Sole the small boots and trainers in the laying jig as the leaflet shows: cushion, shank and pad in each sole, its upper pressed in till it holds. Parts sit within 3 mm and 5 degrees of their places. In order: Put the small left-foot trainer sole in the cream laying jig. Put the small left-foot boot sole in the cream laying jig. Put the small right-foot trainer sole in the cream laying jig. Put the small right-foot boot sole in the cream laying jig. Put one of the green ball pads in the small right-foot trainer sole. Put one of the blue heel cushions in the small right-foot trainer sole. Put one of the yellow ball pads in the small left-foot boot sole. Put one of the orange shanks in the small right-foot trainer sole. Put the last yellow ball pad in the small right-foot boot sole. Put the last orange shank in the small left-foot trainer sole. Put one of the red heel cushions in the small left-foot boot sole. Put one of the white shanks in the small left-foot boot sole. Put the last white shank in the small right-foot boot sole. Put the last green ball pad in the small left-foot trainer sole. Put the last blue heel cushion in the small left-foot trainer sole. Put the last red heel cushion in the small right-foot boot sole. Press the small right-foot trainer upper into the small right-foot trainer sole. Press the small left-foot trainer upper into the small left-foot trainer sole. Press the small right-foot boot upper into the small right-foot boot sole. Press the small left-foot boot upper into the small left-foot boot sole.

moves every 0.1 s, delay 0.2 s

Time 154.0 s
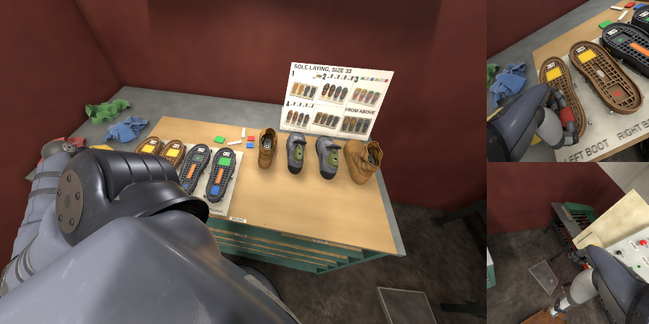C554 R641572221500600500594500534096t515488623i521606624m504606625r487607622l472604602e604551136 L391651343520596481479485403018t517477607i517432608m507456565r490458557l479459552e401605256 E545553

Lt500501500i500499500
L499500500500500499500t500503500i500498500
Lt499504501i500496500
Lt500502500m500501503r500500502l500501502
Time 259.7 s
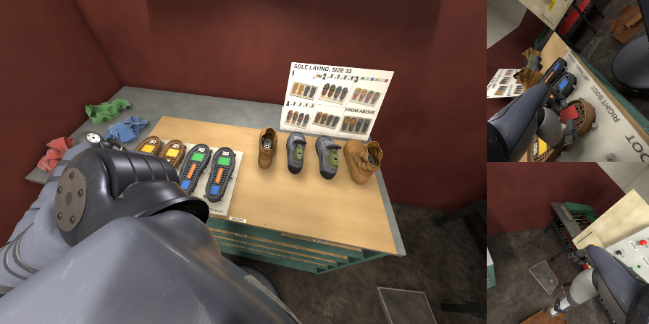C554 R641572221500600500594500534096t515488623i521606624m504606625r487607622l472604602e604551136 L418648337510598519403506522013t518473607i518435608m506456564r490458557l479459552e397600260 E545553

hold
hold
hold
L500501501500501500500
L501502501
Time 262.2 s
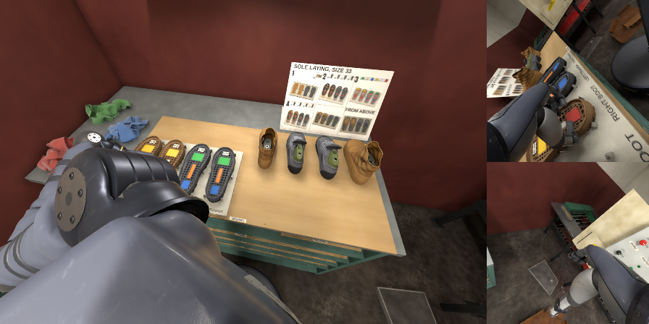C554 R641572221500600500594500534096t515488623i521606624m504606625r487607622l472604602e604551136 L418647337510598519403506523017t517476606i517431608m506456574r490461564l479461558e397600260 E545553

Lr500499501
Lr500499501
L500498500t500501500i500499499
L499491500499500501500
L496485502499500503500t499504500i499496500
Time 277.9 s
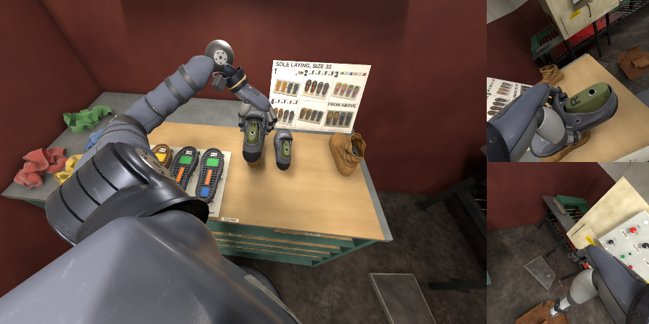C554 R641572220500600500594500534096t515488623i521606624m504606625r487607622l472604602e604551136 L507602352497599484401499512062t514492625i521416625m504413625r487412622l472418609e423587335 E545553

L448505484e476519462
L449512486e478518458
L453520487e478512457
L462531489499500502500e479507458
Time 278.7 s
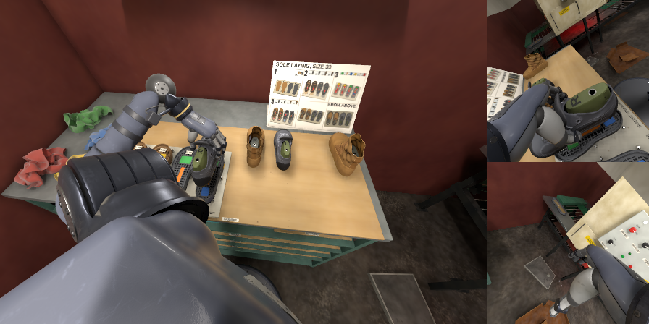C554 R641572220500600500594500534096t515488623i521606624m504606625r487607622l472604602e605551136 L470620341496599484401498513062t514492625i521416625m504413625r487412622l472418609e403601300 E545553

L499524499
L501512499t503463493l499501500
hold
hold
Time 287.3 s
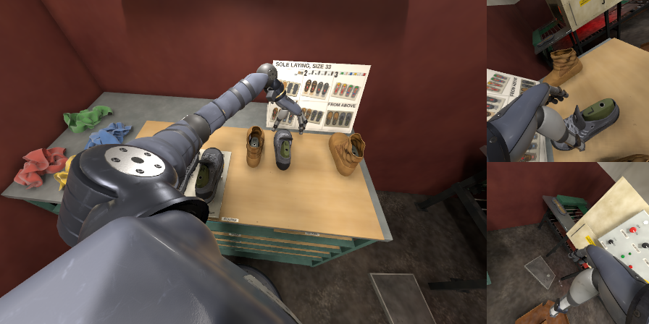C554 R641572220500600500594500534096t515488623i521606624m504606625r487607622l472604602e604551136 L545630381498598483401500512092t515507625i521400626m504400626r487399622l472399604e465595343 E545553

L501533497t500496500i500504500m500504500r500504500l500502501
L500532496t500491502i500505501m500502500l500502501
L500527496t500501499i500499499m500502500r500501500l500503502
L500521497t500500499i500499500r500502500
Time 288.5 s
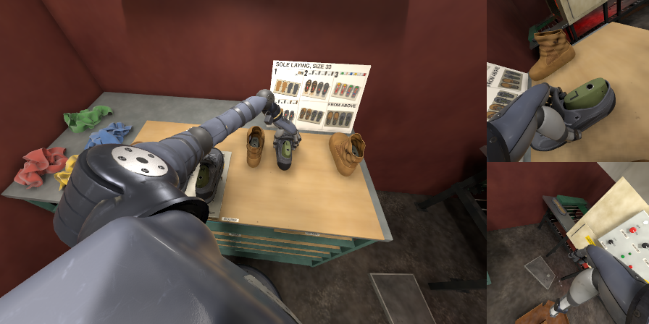C554 R641572220500600500594500534096t515488623i521606624m504606625r487607622l472604602e604551136 L545650378498598483401500512064t515489626i521411627m504409626r487406622l472407607e466602339 E545553

Lm500509499l500502501
L500499500t501471494i500516499m500510499r501505500l500503501
Lt501470494i500517499m500510499l500504501
Lt500469494m500511499
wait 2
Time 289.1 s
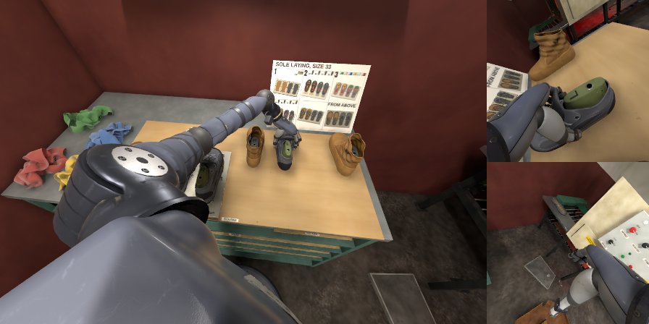C554 R641572220500600500594500534096t515488623i521606624m504606625r487607622l472604602e604551136 L545651378498598483401500512063t516489625i521412626m504410625r488408622l473411609e466602338 E545553

hold
L499498500
L499492499
L499485499
L499480500
L499479500
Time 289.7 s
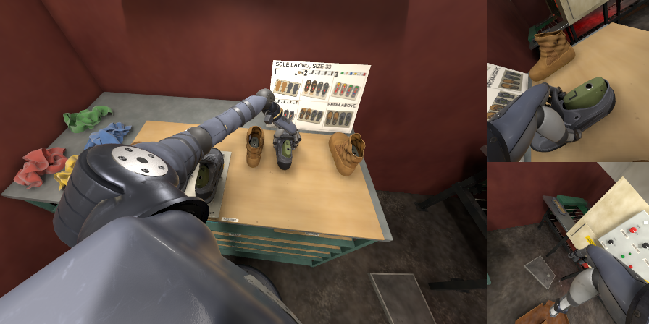C554 R641572220500600500594500534096t515488623i521606624m504606625r487607622l472604602e604551136 L545649378498598483401500512063t516490625i521412626m504410625r488408622l472411609e465602338 E545553

L500486500
hold
hold
L500488499
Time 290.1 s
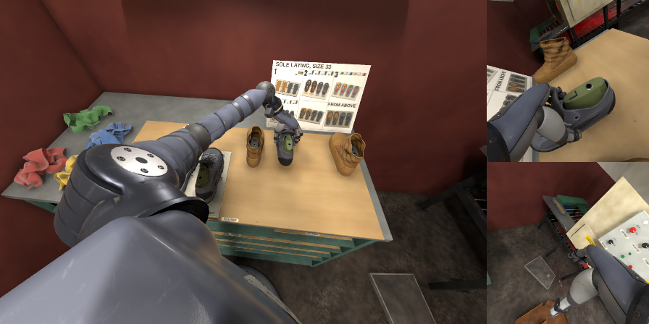C554 R641572220500600500594500534096t515488623i521606624m504606625r487607622l472604602e604551136 L545643378498598483401500512063t516490625i521412626m504410625r488408622l472411609e464600340 E545553

L499476499
L497463498
L494454497
L488450496
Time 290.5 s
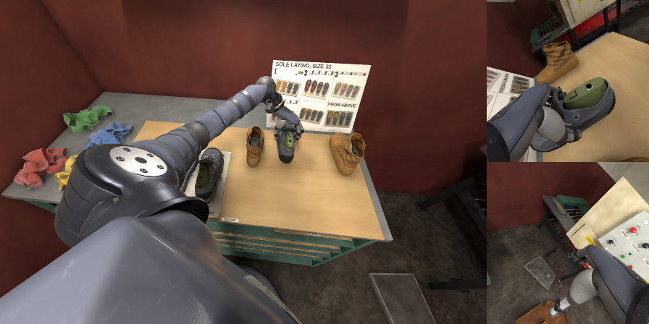C554 R641572220500600500594500534096t515488623i521606624m504606625r487607622l472604602e604551136 L544636378498598483401500512063t516490625i521412626m504410625r488408622l472411609e463599340 E545553

L481450493
L473455491t499469494m501510499r500505500l501502500
L465461488
L458470486
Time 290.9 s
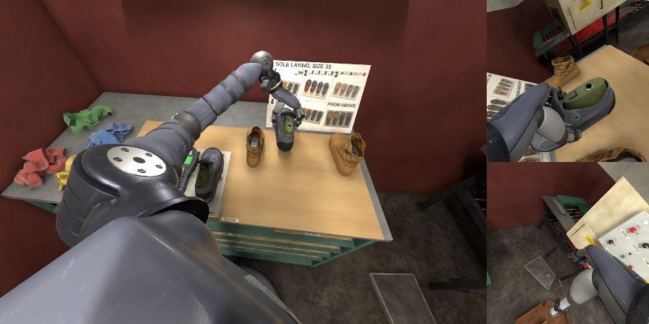C554 R641572220500600500594500534096t515488623i521606624m504606625r487607622l472604602e604551136 L538615376498599483401500512063t516490625i521412626m504410625r488408622l473411609e458593344 E545553

L453478485500501500500
L451488484
L450494484l499500500e445484484
L451497484e446482480
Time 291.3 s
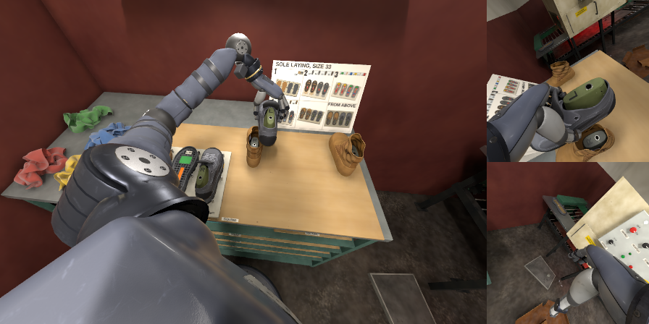C554 R641572220500600500594500534096t515488623i521606624m504606625r487607622l472604602e604551136 L519604370498599484401500512063t515490625i521413626m504410625r487408622l473412609e441589343 E545553

L452496483e457494476
L453497484e466506472
L453499485499501500500
L451500485e476516468
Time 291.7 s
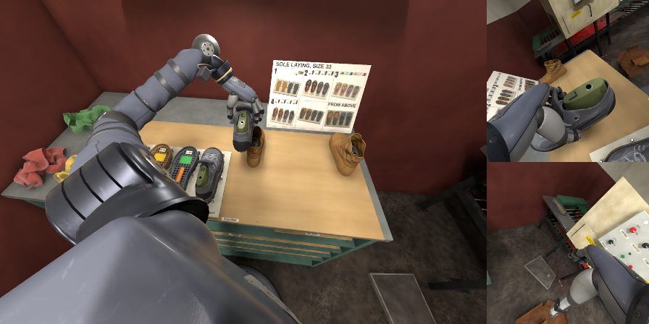C554 R641572220500600500594500534096t515488623i521606624m504606625r487607622l472604602e604551136 L495602362499599484401501512063t515490625i521413626m504410625r487408622l472411609e416585331 E545553

L448501484e481520466
L447501484e479514465
L448501484e475503465
L449502483500501501500e472494463
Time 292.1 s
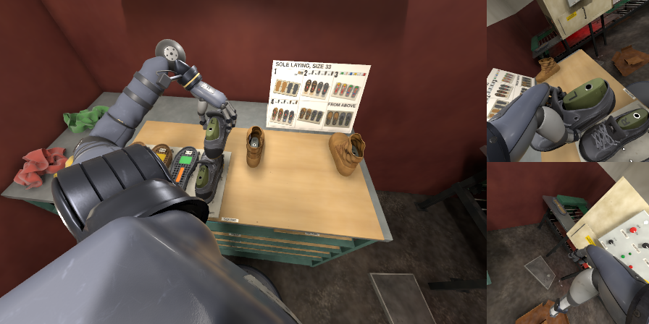C554 R641572220500600500594500534096t515488623i521606624m504606625r487607622l472604602e604551136 L476603356499599483401501513063t515490625i521413626m504410625r487408622l472411609e409592319 E545553

L450505483e473490461
L453512484e477493460
L455521484e486503461
L462532487e494511464
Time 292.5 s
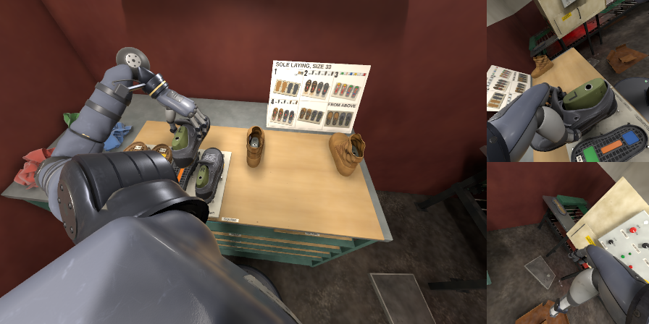C554 R641572220500600500594500534096t515488623i521606624m504606625r487607622l472604602e604551136 L452606348499599484401501514063t515490625i521413626m504410625r487408622l472411609e395591299 E545553

L471541491500500500500e499512470
L482546494t501469494l500502501e501512477
L491545497
L497536499
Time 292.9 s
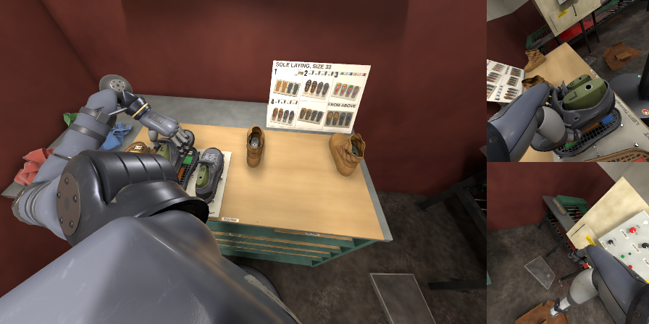C554 R641572220500600500594500534096t515488623i521606624m504606625r487607622l472604602e604551136 L439621344499599484401501514063t515490625i521413626m504410625r487408622l472411609e394595288 E545553

L499524500
L500511500
L500502500
hold
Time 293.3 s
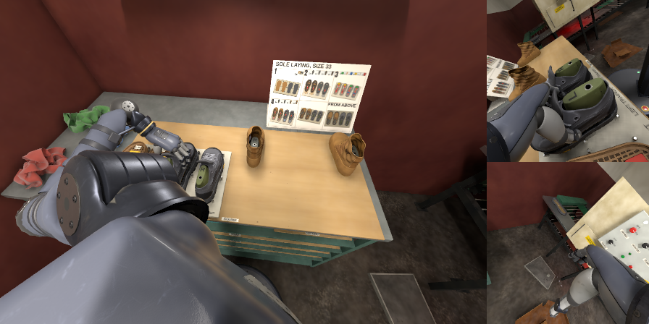C554 R641572220500600500594500534096t515488623i521606624m504606625r487607622l472604602e604551136 L437636343499599484401501514063t515490625i521413626m504410625r487408622l472412609e396598283 E545553

hold
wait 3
L501497499t502469494r500505500
hold
hold
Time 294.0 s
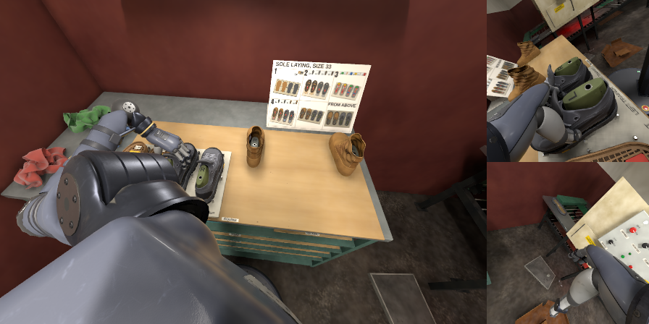C554 R641572220500600500594500534096t515488623i521606624m504606625r487607622l472604602e604551136 L437636343499599484401501514063t515490625i521413626m504410625r487408622l472412609e396599283 E545553

hold
L501501500
L501505500501500499500
L501506500
L501505500
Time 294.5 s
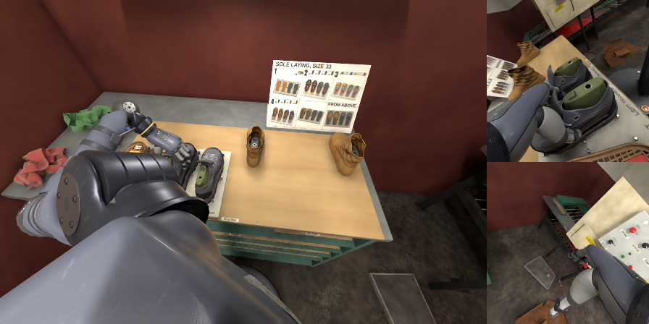C554 R641572220500600500594500534096t515488623i521606624m504606625r487607622l472604602e604551136 L438636343499599484401501514063t516489625i521413626m504410625r487408622l472412609e396599283 E545553

L501505500500500500500
L501505500
L500504500
L500504499
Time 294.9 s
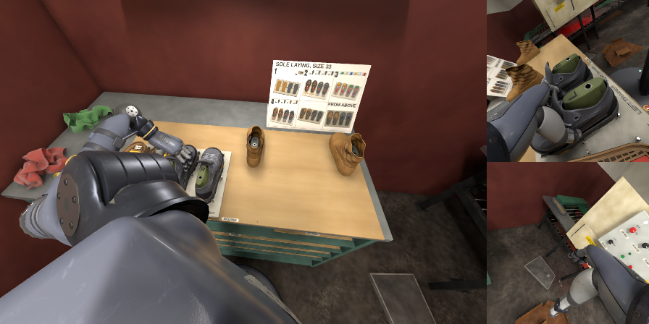C554 R641572220500600500594500534096t515488623i521606624m504606625r487607622l472604602e604551136 L438640343499599484401501514063t516490625i521413626m504410625r487408622l472412609e397600282 E545553

L500505499
hold
hold
hold
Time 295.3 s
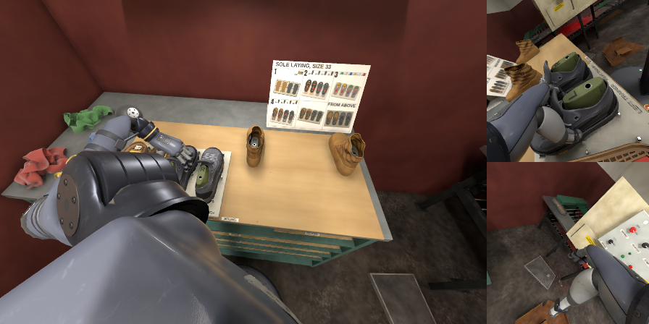C554 R641572221500600500594500534096t515488623i521606624m504606625r487607622l472604602e604551137 L438641344499599485401502514063t516490625i521413626m504411625r487409621l472412609e397600283 E545553

L500500500t499468494r500505500l501500500
L500496500
L500492500
L500489499
L500491499l499502501
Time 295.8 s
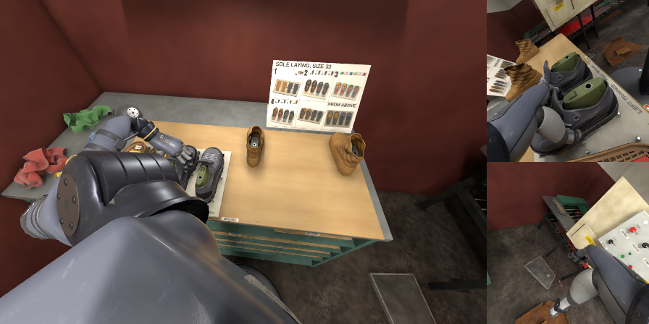C554 R641572220500600500594500534096t515488623i521606624m504606625r487607622l472604602e604551136 L438640343499599484401501514063t516490625i521413626m504411625r487409621l473412609e397600282 E545553

hold
Ll500501500
Ll501499500
hold
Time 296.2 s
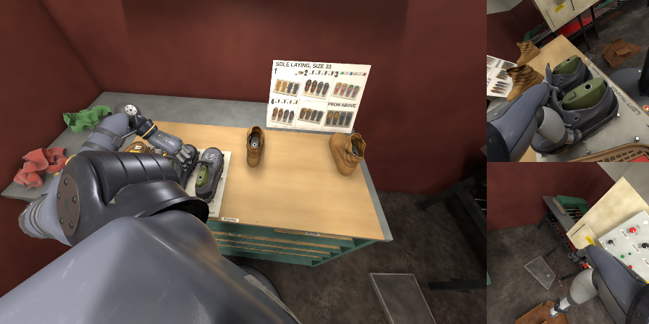C554 R641572220500600500594500534096t515488623i521606624m504606625r487607622l472604602e605551136 L438638343499599484401501514063t515490625i521413626m504411625r487409621l472412610e396600283 E545553

L500500500501499500500
L500502501502499500500
L501503500
L500505500t500476497i500512500m500507500r500504500l499501500
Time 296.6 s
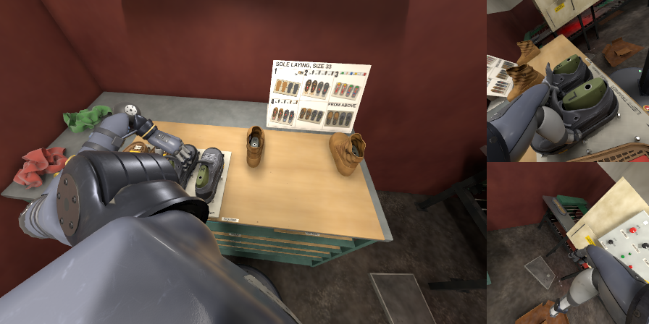C554 R641572220500600500594500534096t515488623i521606624m504606625r487607622l472604602e605551136 L438639343499599485401501513063t515490625i521413626m504411625r487409621l473411609e396600282 E545553

Lt500492500i500504500m500502500r500501500l499500500
Lt500501500i500499500m500499500r500499500l501500500
Lt500502500i500498500m500498500r500498500l501498500
Lt500503500i500497500m500497500r500497500l500496499
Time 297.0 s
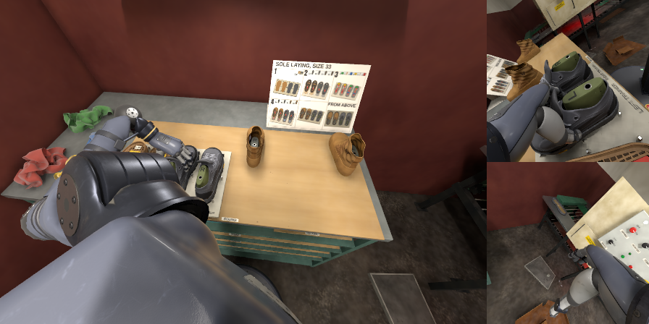C554 R641572221500600500594500534096t515488623i521606624m504606625r487607622l472604602e604551136 L438641344499599486401501513065t515491625i521412626m504410625r487408621l473411609e397601282 E545553

Lt500504500i500496500m500496500r500496500l500496498
Lt500509500i500492500m500494500r500495500l499494498
Li500493500m500498500r500498500
L500499500t500505499i500495499r500501500
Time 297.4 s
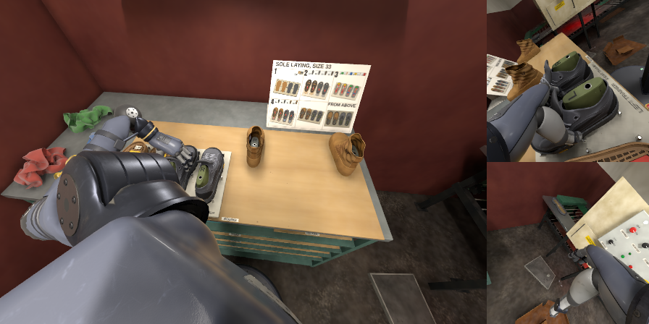C554 R641572220500600500594500534096t515488623i521606624m504606625r487607622l472604602e604551136 L438640344499599486401501513073t515495625i521407626m504406625r487404621l474408608e397600282 E545553

L501493501i500498499
L501485502
L500476503i500501500
L500469505i500504500
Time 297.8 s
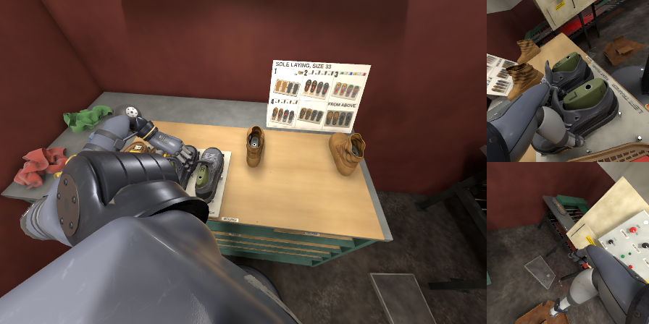C554 R641572220500600500594500534096t515488623i521606624m504606625r487607622l472604602e604551136 L438638344499599486401501513084t515501624i521401625m504404625r487404621l473404607e396600283 E545553

L501467506i500504500
L501468506
L501474504
L500483502
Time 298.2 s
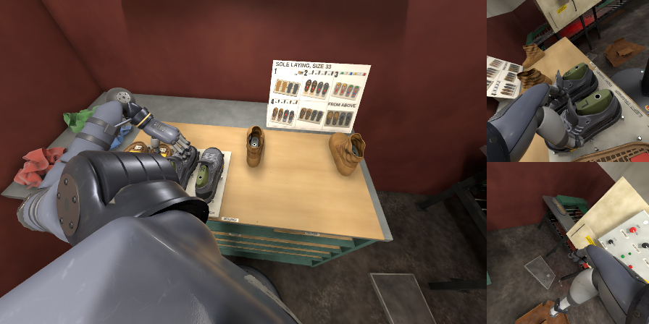C554 R641572221500600500594500534096t515488623i521606624m504606625r487607622l472604602e604551136 L438627346499599486401501513082t515502624i521404625m504404625r487404621l473404607e395597286 E545553

L500491501
hold
hold
hold
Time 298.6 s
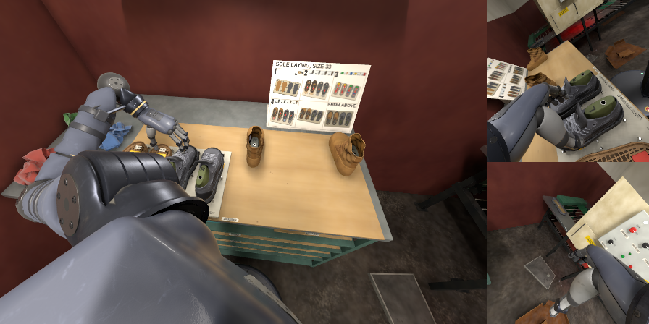C554 R641572221500600500594500534096t515488623i521606624m504606625r487607622l472604602e604551136 L438618347499599486401501513082t515502624i521405625m504404625r487404621l473404607e395595290 E545553

hold
hold
L499501500
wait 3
L505500508e499495507
